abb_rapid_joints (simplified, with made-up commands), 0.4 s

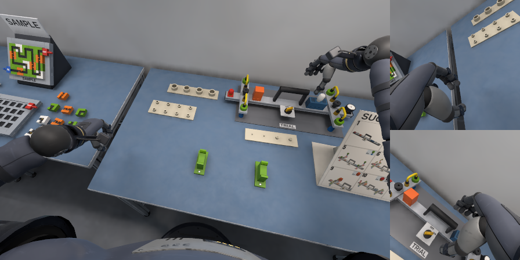R joints 45 39 -21 76 48 -73 4, 668 -362 231, 2 9 -100, 100 9 2, 78, tips 15 0 124, 21 94 126, 4 94 125, -13 94 122, -27 92 108. L joints -21 69 -5 131 26 -59 57, 400 344 138, 2 -1 -100, -99 -12 -2, 38, tips 15 -20 124, 24 -74 126, 6 -73 125, -10 -40 66, -21 -39 59. Torso joints 813. Base. Head 6 57. Camera 120 7 691, 54 6 -84, 10 -99 0
T_ROB_R: MoveAbsJ [45.2,38.8,-20.7,76.2,48.2,-72.7,3.9], v10, fine, tool0;
T_ROB_R: g_MoveTo 78.1;
T_ROB_R: Set_thumb [15.3,0.5,124.3];
T_ROB_R: Set_index [20.9,93.6,125.6];
T_ROB_R: Set_middle [3.8,93.6,125.3];
T_ROB_R: Set_ring [-12.6,93.9,121.7];
T_ROB_R: Set_little [-26.9,92.0,108.1];
T_ROB_L: MoveAbsJ [-21.2,69.5,-5.0,131.3,26.3,-59.3,57.4], v10, fine, tool0;
T_ROB_L: g_MoveTo 38.1;
T_ROB_L: Set_thumb [15.2,-20.4,124.3];
T_ROB_L: Set_index [23.9,-73.6,125.9];
T_ROB_L: Set_middle [5.9,-73.3,125.4];
T_ROB_L: Set_ring [-9.7,-40.3,65.9];
T_ROB_L: Set_little [-21.1,-38.9,59.3];
Set_torso [812.5];
Set_base [0.0,0.0,0.0];
Set_head [5.9,56.9];

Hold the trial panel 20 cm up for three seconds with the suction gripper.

T_ROB_R: MoveAbsJ [41.4,43.1,-17.9,86.3,50.5,-77.4,8.1], v150, fine, tool0;
T_ROB_R: g_MoveTo 79.3;
T_ROB_R: Set_thumb [15.4,-0.4,124.2];
T_ROB_R: Set_index [20.8,94.2,125.5];
T_ROB_R: Set_middle [3.8,94.3,125.3];
T_ROB_R: Set_ring [-12.5,94.5,121.6];
T_ROB_R: Set_little [-27.7,95.4,106.7];
T_ROB_L: MoveAbsJ [-21.0,69.4,-5.1,131.3,26.4,-59.3,57.3], v10, fine, tool0;
T_ROB_L: Set_thumb [15.3,-20.5,124.3];
T_ROB_L: Set_middle [5.8,-72.6,125.6];
T_ROB_L: Set_ring [-9.7,-40.4,65.9];
T_ROB_L: Set_little [-20.9,-38.8,59.3];
Set_head [5.8,56.9];
